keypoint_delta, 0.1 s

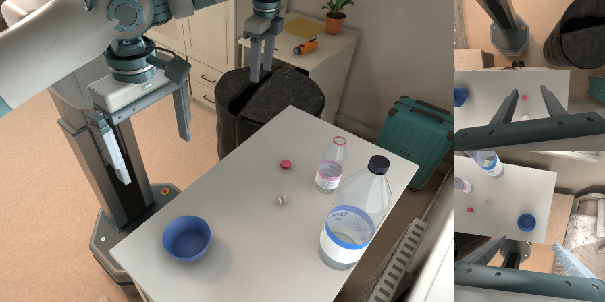R -134 401 395, 0 100 0, -67 0 -74, 128. L 87 480 792, -1 100 1, 56 0 83, 60. Camera 749, -1 71 70, 100 2 0

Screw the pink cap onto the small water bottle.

R500500500500500500500500500 L522545469493500503511500492
